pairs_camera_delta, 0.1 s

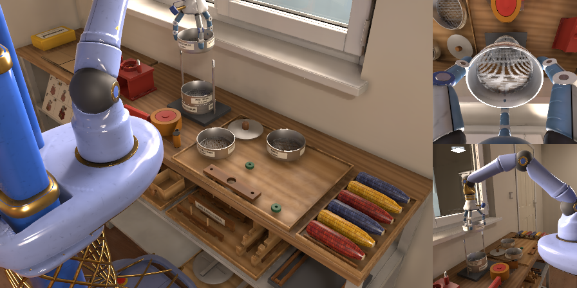R -71 -365 1438, 2 81 59, -30 -55 78, 118, tips 0 -67 148, 58 33 148, -58 33 148. Base. Camera 1591, -2 -81 -59

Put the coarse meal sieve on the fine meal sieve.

position x=-3 y=+6 z=+11 rotation rx=+0.4 ry=-0.1 rz=+0.0 grip=-15 thumb thumb_x=+0 thumb_y=+25 thumb_z=+1 index index_x=-31 index_y=-19 index_z=-1 middle middle_x=+31 middle_y=-18 middle_z=-1 | base forward=+0 left=+0 turn_left=+0.0
